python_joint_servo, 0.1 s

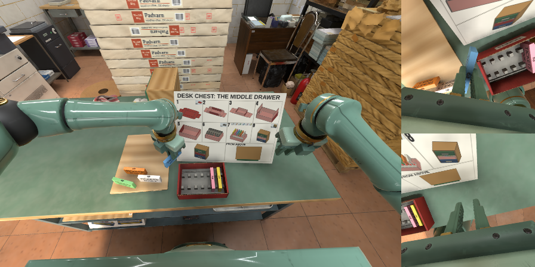R joints 29 50 -23 128 110 -141 101, 394 -290 165, 17 1 -98, -2 -100 -1, 20. L joints 86 28 -100 104 106 -93 67, 426 95 111, 0 0 -100, -62 -79 0, 11. Torso joints 376. Base. Head -2 50. Camera 130 -3 588, 64 -2 -77, -3 -100 0
right.servo_j([0.509, 0.864, -0.401, 2.235, 1.921, -2.455, 1.764])
right.gripper.move(0.020)
left.servo_j([1.498, 0.492, -1.744, 1.808, 1.854, -1.627, 1.173])
left.gripper.move(0.011)
torso.move(0.376)
base.move(0.000, 0.000, 0.000)
head.move(-0.032, 0.875)

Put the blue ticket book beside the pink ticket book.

right.servo_j([0.507, 0.864, -0.399, 2.235, 1.920, -2.454, 1.762])
left.servo_j([1.531, 0.345, -1.795, 1.819, 1.857, -1.602, 1.610])
left.gripper.move(0.000)
